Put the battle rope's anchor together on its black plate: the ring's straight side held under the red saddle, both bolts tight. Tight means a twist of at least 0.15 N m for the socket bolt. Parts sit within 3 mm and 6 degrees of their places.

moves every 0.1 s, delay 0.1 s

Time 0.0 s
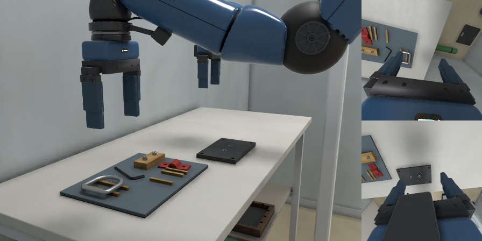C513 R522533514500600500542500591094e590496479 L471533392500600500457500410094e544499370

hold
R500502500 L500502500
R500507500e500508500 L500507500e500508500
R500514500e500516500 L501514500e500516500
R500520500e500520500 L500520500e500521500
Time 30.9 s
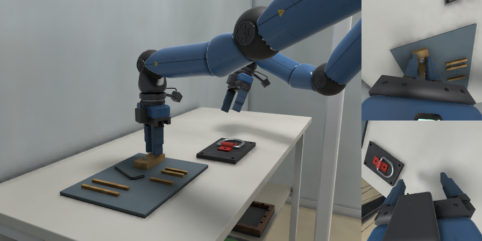C513 R543560547464589471474520595094e608526499 L482572467501600500557499418023e537496413

hold
hold
L500500499
L500500499500500500475
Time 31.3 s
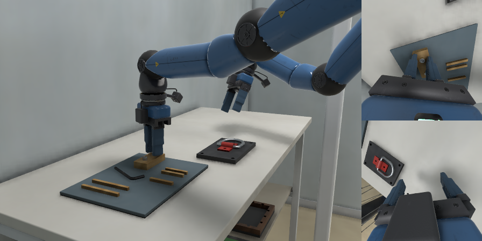C513 R543560547464589471474520595094e608526499 L482572467500600500557500418026e537497413

hold
hold
hold
hold
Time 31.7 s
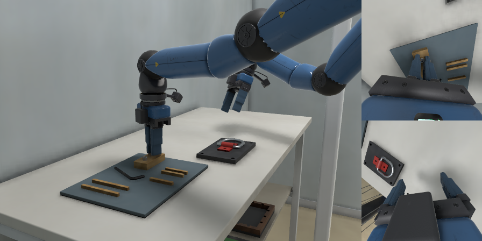C513 R543560547464589471474520595094e608526499 L481572467500600500557500418012e537497412

hold
hold
hold
L500498500
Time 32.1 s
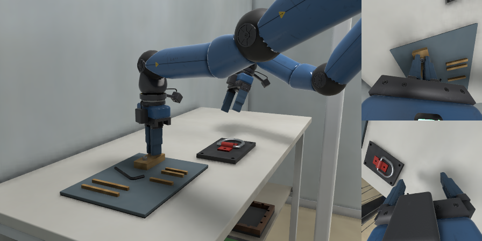C513 R543560547464589471474520595094e608526499 L481573467500600500557500418012e537497412

L501497500
L501496500
L500494499
L500493499
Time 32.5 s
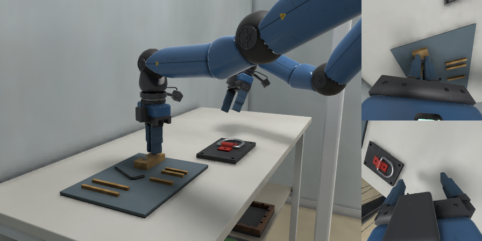C513 R543560547464589471474520595094e608526499 L482571467500600500557500418012e538499412

L500492500
L500492500
L500493500
L500491499
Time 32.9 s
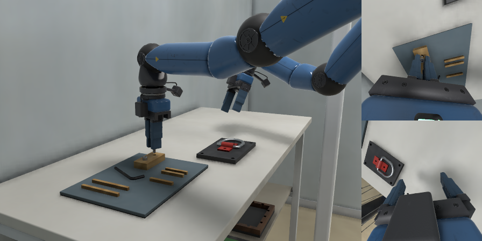C513 R543560547464589471474520595094e608526499 L482568467500600500557500418012e538499411

L501488500
L507487503500497499500
L514487507500493499500
L520492511500489500500
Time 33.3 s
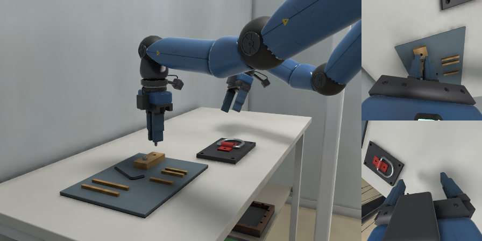C513 R543560546464589471474520595094e608526499 L483563468501600500560500420012e539501411

L526497513500486500500
L529501515500485500500
L529502516500485500500
L528501516500485500500
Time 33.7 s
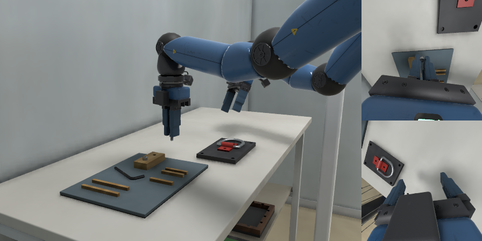C513 R543560547464589471474520595094e608526499 L497562475500600500578500437012e547506414

L528499516500484500500
L529500515500484500500
L529500515500484500500
L529499515500484500500
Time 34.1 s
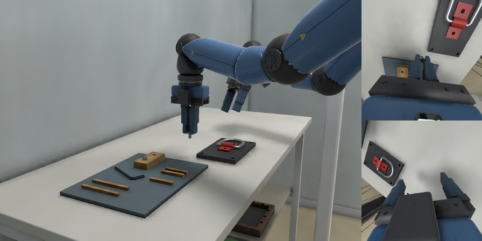C513 R543560547464589471474520595094e608526499 L509562483500600500591500458012e554509416

L529499515501485500500
L529500514501485500500
L529500514500484499500
L528500514500484499500
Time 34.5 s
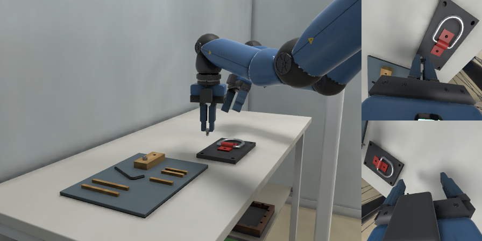C513 R543560547464589471474520595094e608526499 L522562489500600500598500481012e560510419

L528501514500485500500
L527502514500485500500
L525502514500486500500
L520505512500489500500
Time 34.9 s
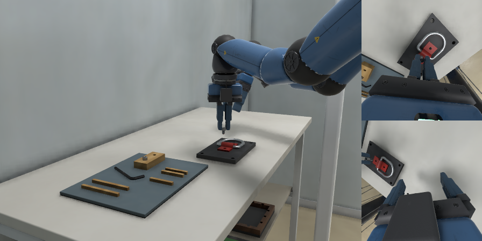C513 R543560547464589471474520595094e608526499 L533563495500600500600500502012e564509422

L514509509500492500500
L507511505
L502510501
L499507500
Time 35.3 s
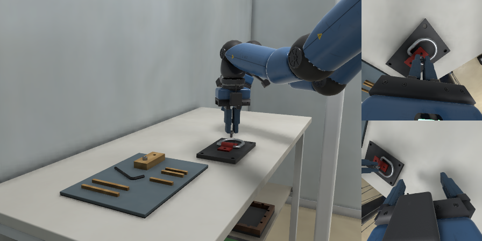C513 R543560547464589471474520595094e608526499 L538567498500600500599500512012e567508424

L499505499
hold
L500500500
hold
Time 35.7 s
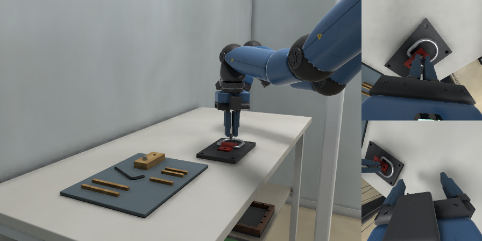C513 R543560547464589471474520595094e608526499 L538569498500600500599500511012e567508424

hold
L500500499500502500500
L501501499500504500500
L500501500500507500500
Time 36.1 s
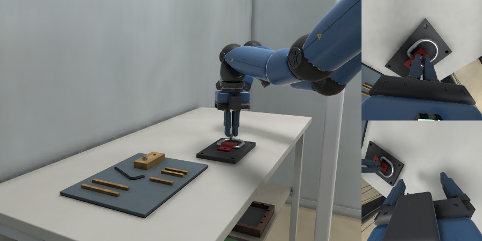C513 R543560547464589471474520595094e608526499 L538569498500600500600500508012e567508424

L500501500500510500500
L500501500500514500500
L500502500500516500500
L501502500500516500500
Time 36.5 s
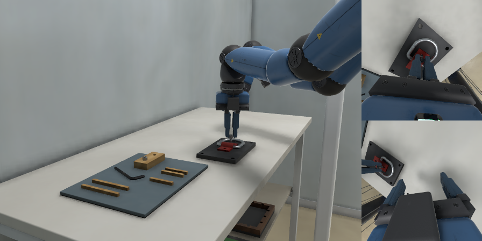C513 R543560547464589471474520595094e608526499 L538570498500600500600500491012e567508424

L501502500500516500500
L500502499500517500500
L500502499500516500500
L500502499500513500500
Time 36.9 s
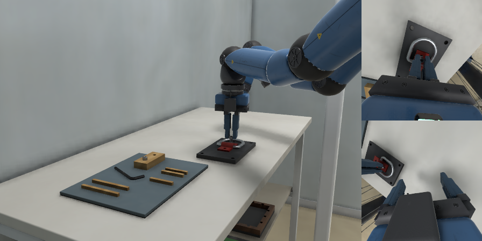C513 R543560547464589471474520595094e608526499 L538571498500600500593500464012e567508424

L499501500500511500500
L499500500500508500500
L500499500501504500500
L500500500
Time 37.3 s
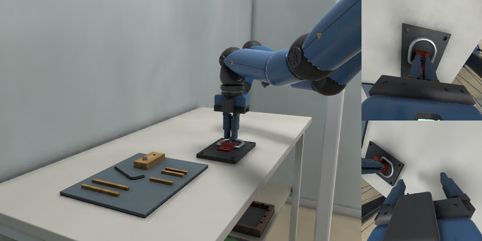C513 R543560547464589471474520595094e608526499 L537571498500600501588500452012e567508424

hold
hold
hold
L501500499
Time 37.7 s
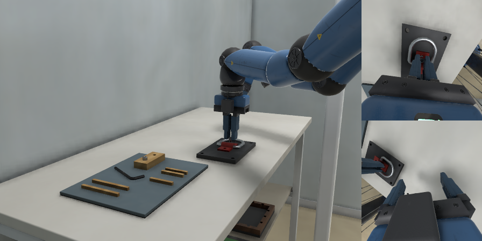C513 R543560547464589471474520595094e608526499 L537571498500600501588500452012e567508424

hold
hold
hold
L500500500
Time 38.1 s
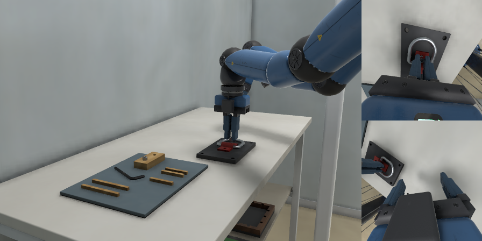C513 R543560547464589471474520595094e608526499 L538571498500600501588500452012e567508424

L500501500
hold
L500500499
hold
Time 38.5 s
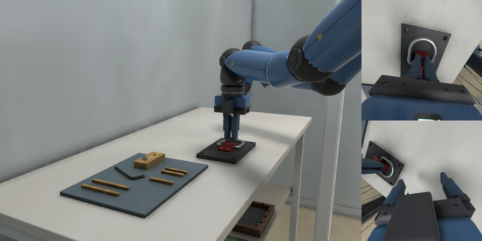C513 R543560547464589471474520595094e608526499 L538572498500600501588500452012e567508424

hold
hold
L501500500
hold
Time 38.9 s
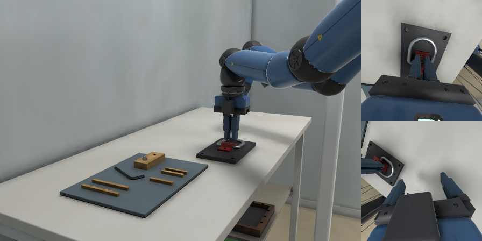C513 R543560547464589471474520595094e608526499 L537572498500600501588500452012e567508424

hold
L500500500
L500501501
L500501501
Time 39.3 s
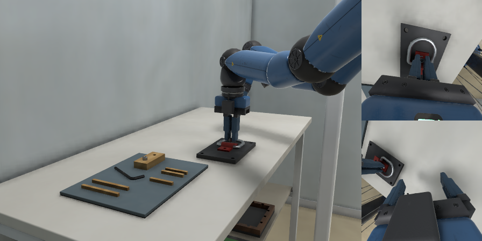C513 R543560547464589471474520595094e608526499 L538572498500600501588500452012e567508424

L500501500
L500501499
L500501499
L501501500
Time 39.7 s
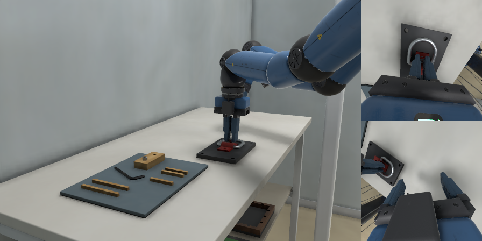C513 R543560547464589471474520595094e608526499 L538573498500600501588500452012e567508424

L501501500
L502500499
hold
hold
